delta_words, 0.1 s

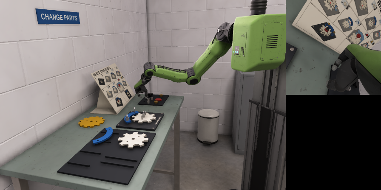R -19 428 1394, 24 95 21, -81 7 59, 16, tips 15 25 124, 15 69 125, 6 43 74, -10 40 66. Base. Camera 512, -1 29 96, 100 5 0

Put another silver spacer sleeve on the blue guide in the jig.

R right 18 down 7 away 42 tipaway 3 cw 9 tipleft 1 open 1t500500500i500500500m500501500r500500500
